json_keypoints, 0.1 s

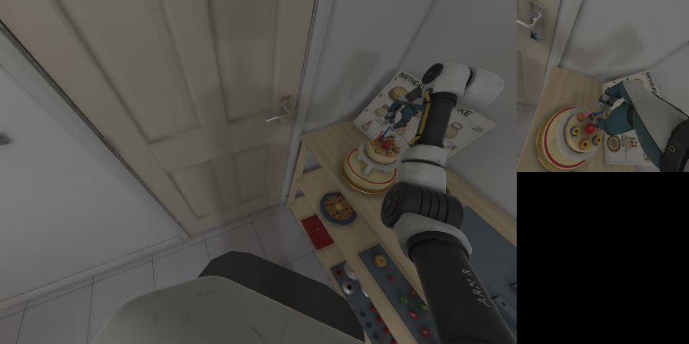R 702 -207 275, 4 4 -100, 93 37 6, 16, tips 15 32 125, 24 62 125, 6 62 125, -10 40 66, -21 39 60. Base. Camera 61 24 695, 55 22 -80, 37 -93 0
{"arm": {"points": [696.8, -211.3, 394.7, 685.7, -213.6, 274.0, 718.7, -200.3, 275.9], "thumb": [15.3, 31.6, 124.8], "index": [24.0, 62.1, 125.0], "middle": [6.1, 62.1, 124.9], "ring": [-9.7, 40.4, 66.0], "little": [-21.4, 38.7, 59.6]}, "base": [0.0, 0.0, 0.000]}

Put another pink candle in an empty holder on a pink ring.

{"arm": {"points": [695.7, -213.8, 393.4, 684.5, -215.9, 272.6, 717.4, -203.0, 274.5], "index": [24.0, 61.5, 125.0], "middle": [6.1, 62.2, 124.8], "ring": [-9.8, 40.5, 65.4], "little": [-21.2, 38.6, 59.5]}, "base": [0.0, 0.0, -0.001]}
